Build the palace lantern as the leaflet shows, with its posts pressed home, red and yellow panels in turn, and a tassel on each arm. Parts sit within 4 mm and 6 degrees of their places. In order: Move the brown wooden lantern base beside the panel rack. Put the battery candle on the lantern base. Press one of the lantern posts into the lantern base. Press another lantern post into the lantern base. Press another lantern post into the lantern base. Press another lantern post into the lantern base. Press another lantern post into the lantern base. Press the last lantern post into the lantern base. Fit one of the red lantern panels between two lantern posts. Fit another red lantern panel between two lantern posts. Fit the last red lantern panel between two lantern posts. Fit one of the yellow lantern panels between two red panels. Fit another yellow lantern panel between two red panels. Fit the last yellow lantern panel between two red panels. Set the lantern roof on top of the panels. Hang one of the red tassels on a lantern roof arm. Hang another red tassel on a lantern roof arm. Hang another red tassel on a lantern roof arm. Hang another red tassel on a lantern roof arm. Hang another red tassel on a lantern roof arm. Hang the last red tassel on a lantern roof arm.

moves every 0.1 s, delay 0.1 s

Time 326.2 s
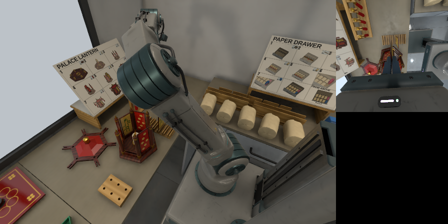C544 R487599399499600497590500457003e496542313

R494491474499481500500
R494496473500480500500
R496498474500480500500
R496500474500480500500e515496480
R495502475500480500500
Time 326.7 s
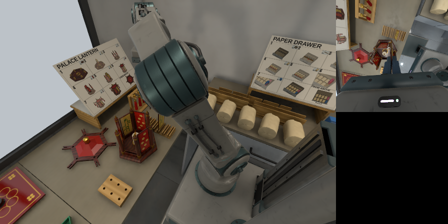C544 R485595387500600497599500490003e505537303

R495505475500481500500
R495506475499482500500
R496506480499485500500
R498505486500489500500
R499503493500494500500
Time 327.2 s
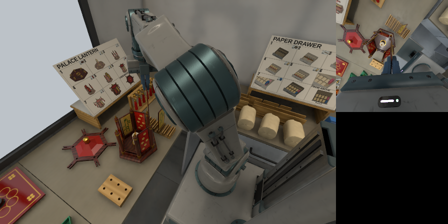C544 R483597375501600497598500522003e513536294

hold
hold
hold
hold
R500503501
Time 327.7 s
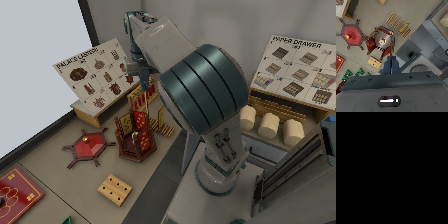C544 R483598373501600497596500527003e514535293

R500508502
R501511502
R501513501e495502499
R501514500
R500517499
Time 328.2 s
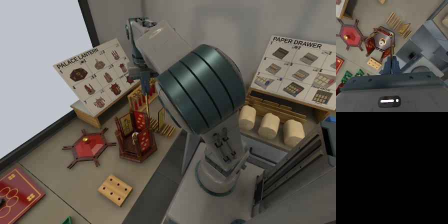C544 R483603374501600497596500527003e513536293

R500520500
R501524501
R500529501
R499533500e491504502
R499536500
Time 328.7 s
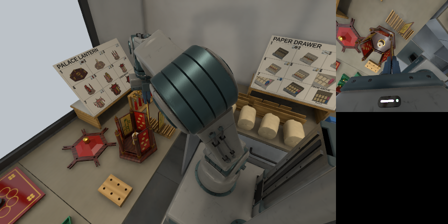C544 R483615374501600497596500527003e511536294

R500538501
R500536501
R500532500
R500525500
R501520500e490505503
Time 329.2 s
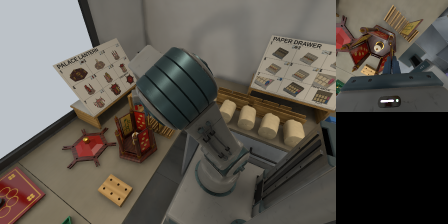C544 R483633374501600497596500527003e506538297

R501516500
R500512500
R499507500
hold
R500500500
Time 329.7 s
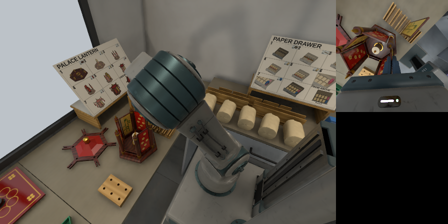C544 R483639374501600497596500527003e502540299

hold
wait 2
R500501499
R500502498
R501503499
R501503500
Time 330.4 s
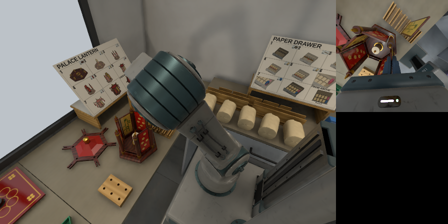C544 R483640374501600497596500527003e502540299

R500504500
R500505500
hold
hold
R500500500
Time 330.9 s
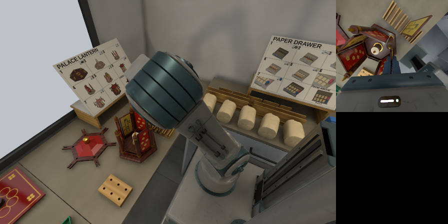C544 R483642374501600497596500527003e502540299

hold
hold
R500501500
R501503500
R500506500
R500508500
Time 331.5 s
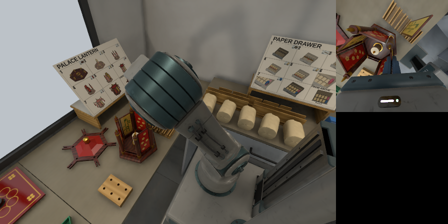C544 R483642374501600497596500527003e501540300

R500508500
R501507500
R501506500
R501504500
R500504500
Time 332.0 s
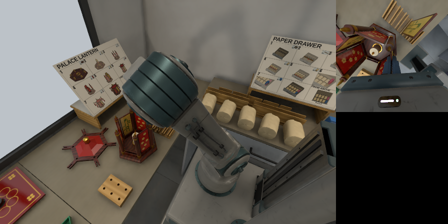C544 R483645374500600497596501527003e500541301

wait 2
R501502500500500499514
R501500500500500499519
R500499500
R500495500
R500488500
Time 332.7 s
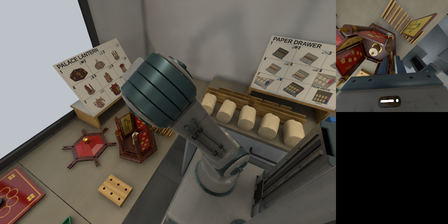C544 R484646374502600496596500527022e500541301

R500479500
R500471500
R500469501500501500504
R501476503500506500500
R503486507500511500500
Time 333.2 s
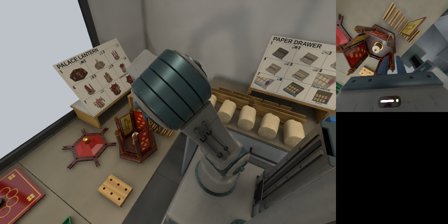C544 R483635374501600497596500526023e505539298

R507493513500515500497
R510495519500517500500
R512497522500518500500
R512499523500518500500
R511500521500518500500e483509513
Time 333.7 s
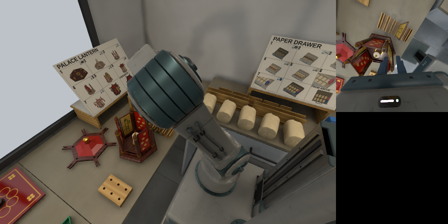C544 R487630380500600497600500501023e501540300

R511501520500518500500
R511502520500518500500
R512504521500518500500
R512507521500518500500
R510511518500516500500
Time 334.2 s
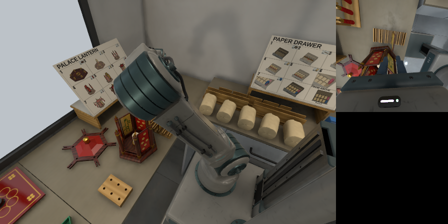C544 R492631391499600496595500470023e494544309

R507516514501512500500
R505518509501508499500
R503513504
R501505501500501500500
R501500500
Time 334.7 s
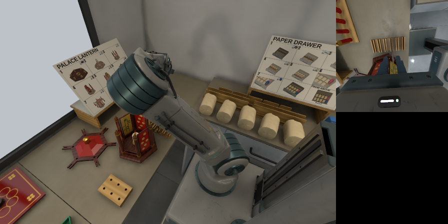C544 R496638397499600497588499452023e488549316

hold
hold
R499504500
R499509500
R499514500
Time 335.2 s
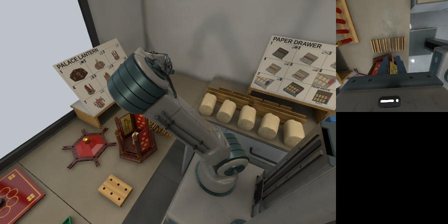C544 R496638397499600497588500452023e488548316

R499518500
R499519500
R499519500
R500515500
R500510500
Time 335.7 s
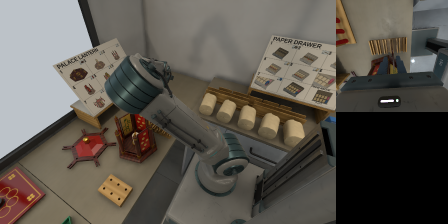C544 R495647397499600497588499452023e486551319

R500505500
hold
hold
R500500500500500500489
hold
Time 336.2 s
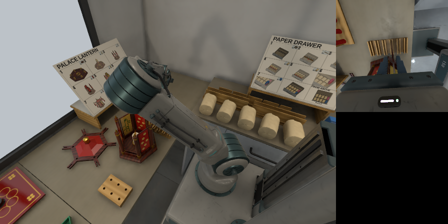C544 R495650397499600497588499452023e485552319

R499500501
hold
hold
hold
R500500500500500500495
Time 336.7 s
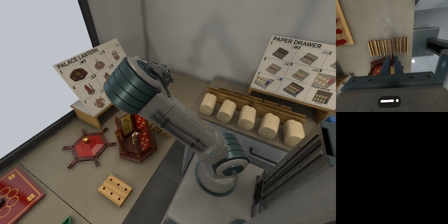C544 R495650397499600497588499452012e484552320

hold
hold
hold
R500500500500500500495
hold
hold
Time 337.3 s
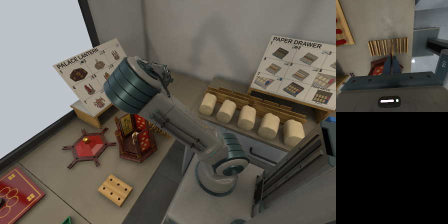C544 R495650397499600497588499452003e484552320

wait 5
R500497500
R500493500
R500485500
R500479500
R499471500
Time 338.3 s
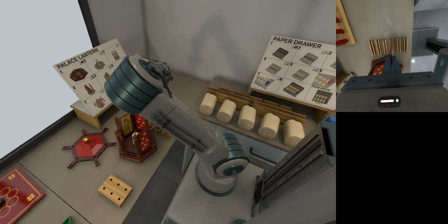C544 R495646397499600497588500452003e485551319

R499464500
R500454500e512490488
R501448500
R500445500
R500444501
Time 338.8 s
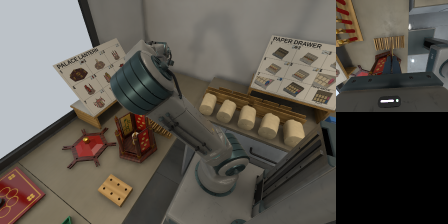C544 R495624397499600497588500452003e491546313

R498445499500498500500e514490495
R496448496500495500500
R493461492500491500500
R492475489499487500500
R490487486499483500500
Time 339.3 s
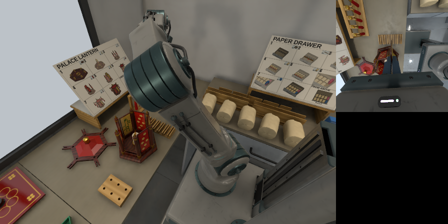C544 R493600395499600497592500460003e499540309

R488491484500481500500e511495488
R487493483500481500500
R487494482500481500500
R487495483499481500500
R487497483500481500500
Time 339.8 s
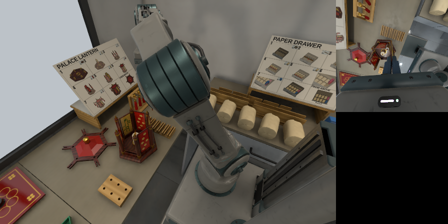C544 R487596387500600497600499492003e505537303

R486499483500481500500
R488500482500481500500e510497490
R489499483499481500500
R488499483500482501500
R487500483500482501500
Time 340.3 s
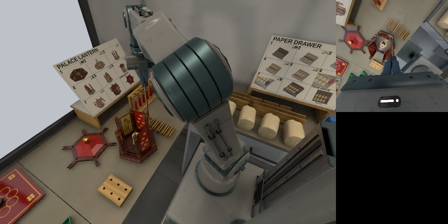C544 R481595379501600497597499525003e511535298

R488500483500481500500
R488500483500481500500
R488500484500481500500e509497496
R489500483500481500500
R488500483500481500500
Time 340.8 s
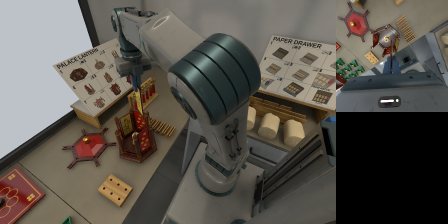C544 R475595371502600498583500555003e518533296

R488501483500481500500
R488502483499481500500
R487502483499481500500e507498500
R487502483500481500500
R487502482500481500500
